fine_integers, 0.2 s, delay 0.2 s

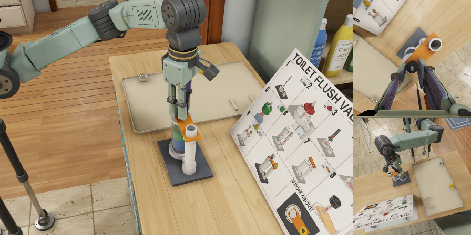R 693 -314 1030, 0 -1 -100, -72 -69 0, 27. Base. Camera 513 -931 1565, 19 72 -66, 97 -25 1
69291,-31438,102954,28866,-12272,62,2721,0,0,0

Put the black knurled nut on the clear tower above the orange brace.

69389,-31564,102948,20973,-23370,112,2120,14,-6,0
